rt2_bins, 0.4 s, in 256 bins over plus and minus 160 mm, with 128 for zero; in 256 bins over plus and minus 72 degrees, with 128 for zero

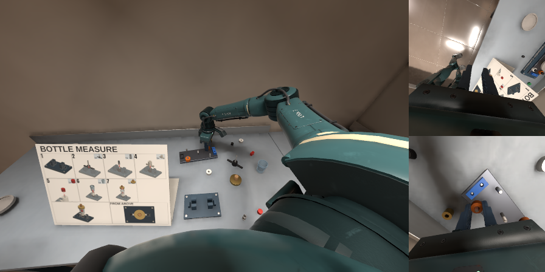R 520 -366 29, 0 -1 -100, -58 81 -1, 25. L 440 396 336, -1 0 -100, 93 -38 -1, 24. Base. Head -35 41. Camera 98 -48 569, 62 -43 -66, -57 -82 0

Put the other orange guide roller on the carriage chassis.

0 128 128 128 128 128 129 163 128 128 128 128 128 128 200 128 128 128 128 128
